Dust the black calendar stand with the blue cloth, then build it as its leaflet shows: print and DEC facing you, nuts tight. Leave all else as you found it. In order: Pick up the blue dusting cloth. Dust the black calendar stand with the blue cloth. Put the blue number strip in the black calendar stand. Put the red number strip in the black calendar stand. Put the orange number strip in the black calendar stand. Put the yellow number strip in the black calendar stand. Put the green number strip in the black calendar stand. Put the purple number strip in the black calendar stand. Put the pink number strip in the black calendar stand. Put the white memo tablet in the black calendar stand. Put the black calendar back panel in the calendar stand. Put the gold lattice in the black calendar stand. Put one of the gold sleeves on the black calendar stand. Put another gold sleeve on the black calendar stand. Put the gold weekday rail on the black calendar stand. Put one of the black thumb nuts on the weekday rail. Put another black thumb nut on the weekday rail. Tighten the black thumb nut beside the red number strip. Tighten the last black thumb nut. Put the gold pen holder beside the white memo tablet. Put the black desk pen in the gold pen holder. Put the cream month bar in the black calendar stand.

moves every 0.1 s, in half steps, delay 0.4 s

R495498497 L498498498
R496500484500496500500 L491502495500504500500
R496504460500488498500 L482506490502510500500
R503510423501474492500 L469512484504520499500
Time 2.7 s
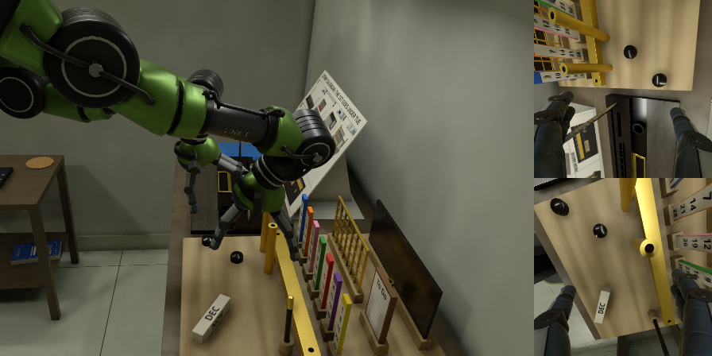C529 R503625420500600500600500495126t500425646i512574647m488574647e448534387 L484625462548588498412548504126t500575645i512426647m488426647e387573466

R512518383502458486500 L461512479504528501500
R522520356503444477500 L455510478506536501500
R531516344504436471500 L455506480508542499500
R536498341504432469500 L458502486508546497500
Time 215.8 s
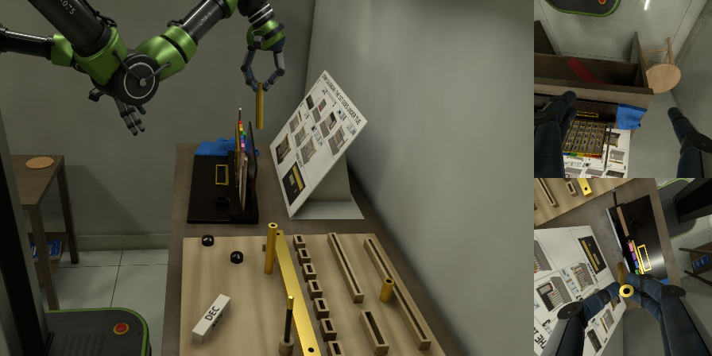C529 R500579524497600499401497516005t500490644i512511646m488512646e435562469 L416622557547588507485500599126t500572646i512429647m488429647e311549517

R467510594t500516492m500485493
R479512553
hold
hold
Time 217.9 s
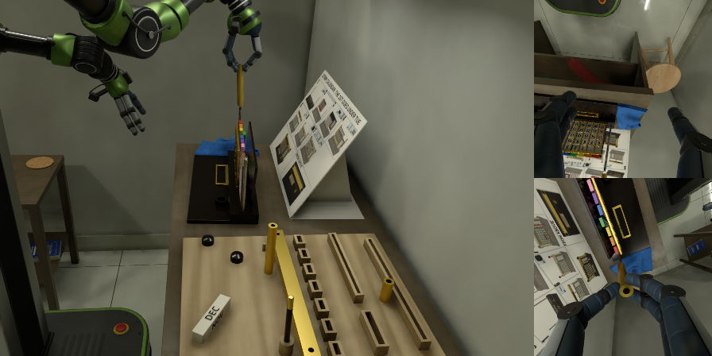C529 R487580560497600501402497517005t500489644i512511646m488511646e432547489 L416622557547588507485501599126t500572646i512429647m488429647e311549517

R498500500
R494500499
R494500497
R495500493
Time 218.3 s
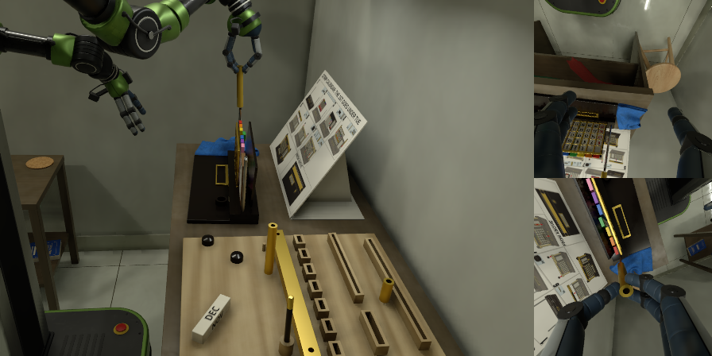C529 R487581560497600501402497517005t500489644i512511646m488511646e432547489 L416622557547588507485501599126t500572646i512429647m488429647e311549517

R499500492
R503500494
R506500497
R502502500
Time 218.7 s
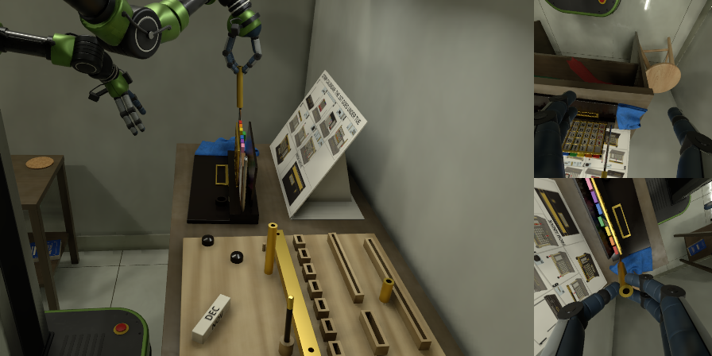C529 R486581560497600501402497517005t500489644i512511646m488511646e432547489 L416622557547588507485501599126t500572646i512429647m488429647e311549517

R500502502
R501504504501500504500
R505504505499500506500
R509506507499500508500
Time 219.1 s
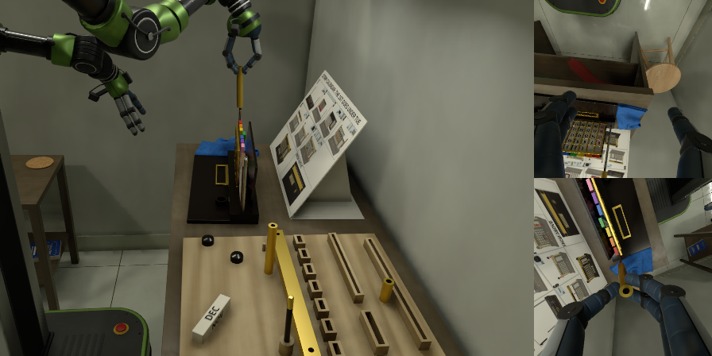C529 R487581559497600501402497517005t500489644i512511646m488511646e432547488 L416622557547588507485501599126t500572646i512429647m488429647e311549517

R511508507499500508500
R509508505
R495498495500500498500
hold
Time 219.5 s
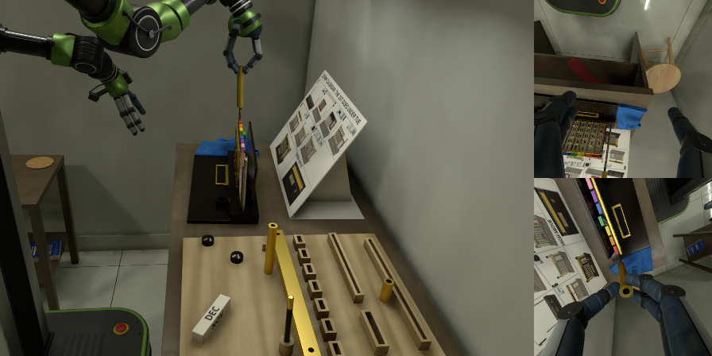C529 R487581560496600501402496517005t500489644i512511646m488511645e432546489 L416622557547588507485501599126t500572646i512429647m488429647e311549517

hold
hold
hold
R500500498
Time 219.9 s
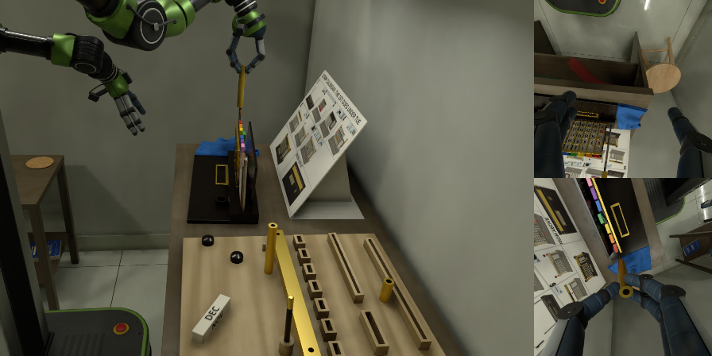C529 R488581561493600500402493517005t500489644i512511645m488511646e434543491 L416622557547588507485501599126t500572646i512429647m488429647e311549517

R500494498
R500484498
R500480502
R503480510
R504486514
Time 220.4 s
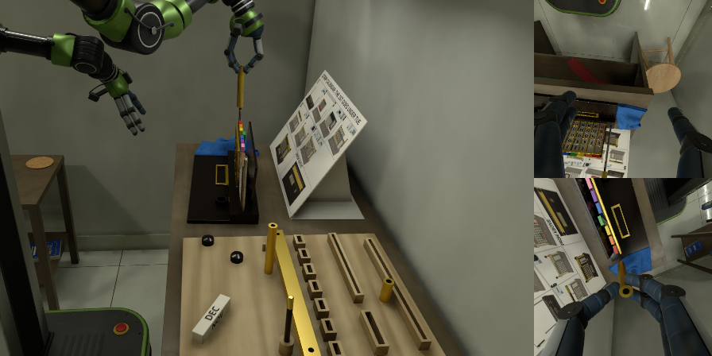C529 R487581561494600500402495517005t500489644i512511645m488511646e433545490 L416622557547588507485501599126t500572646i512429647m488429647e311549517

hold
hold
hold
R498498498
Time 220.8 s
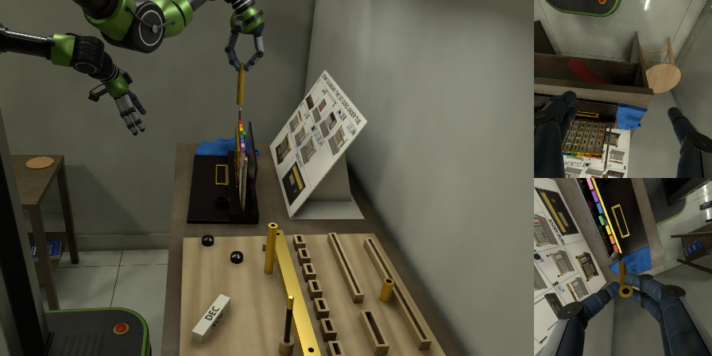C529 R488578562494600500402495517005t500489644i512511645m488511646e434543491 L416622557547588507485501599126t500572646i512429647m488429647e311549517

hold
hold
R497500496
R499500492
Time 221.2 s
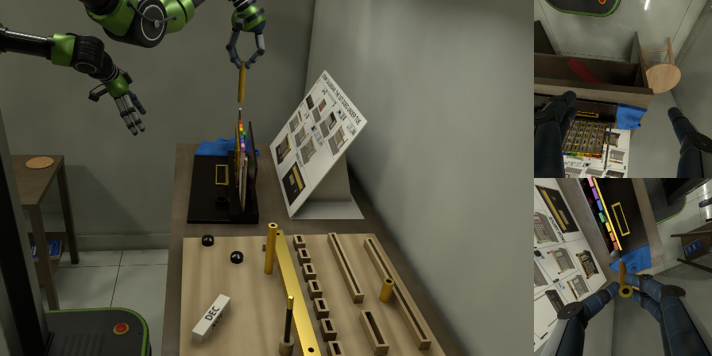C529 R488578563494600500402494517005t500489644i512511645m488511646e434542492 L416622557547588507485501599126t500572646i512429647m488429647e311549517

R498502488
R498502486
R498504484
R498504484
R498504486
R499504490
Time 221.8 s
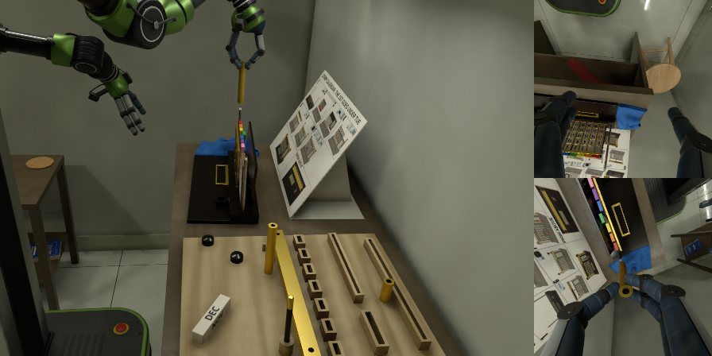C529 R488578562494600500402495517005t500489644i512511645m488511646e434543491 L416622557547588507485501599126t500572646i512429647m488429647e311549517

R499504494
R498506498
hold
R498504500
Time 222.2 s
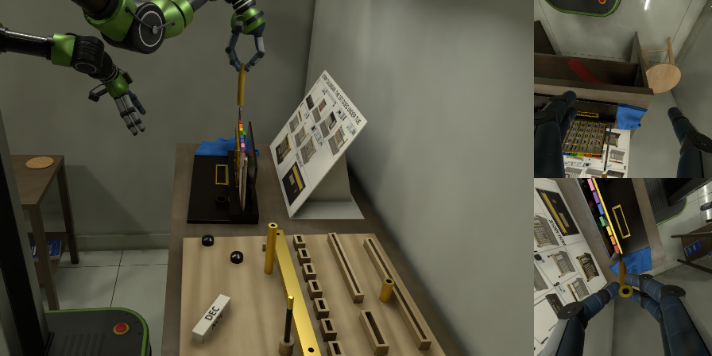C529 R488579560494600500402495517005t500489644i512511645m488511646e434544490 L416622557547588507485501599126t500572646i512429647m488429647e311549517

R498502498
R495502497
R497500494
R499500494
